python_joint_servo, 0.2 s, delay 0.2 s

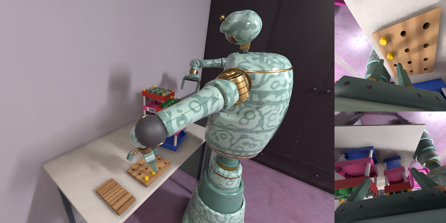R joints 86 82 -88 102 -90 90 -103, 398 -371 303, -1 50 -87, -100 -2 0, 110. L joints 69 58 -106 102 -112 66 70, 332 276 68, -21 -21 -96, 72 -70 0, 36. Torso joints 403. Base. Camera 4 827 679, 39 -82 -42, -89 -45 4
right.servo_j([1.503, 1.426, -1.536, 1.776, -1.565, 1.567, -1.790])
right.gripper.move(0.110)
left.servo_j([1.196, 1.017, -1.852, 1.779, -1.951, 1.147, 1.214])
left.gripper.move(0.036)
torso.move(0.403)
base.move(0.000, 0.000, 0.000)

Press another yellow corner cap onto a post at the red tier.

left.servo_j([1.163, 0.993, -1.850, 1.731, -1.944, 1.116, 1.202])
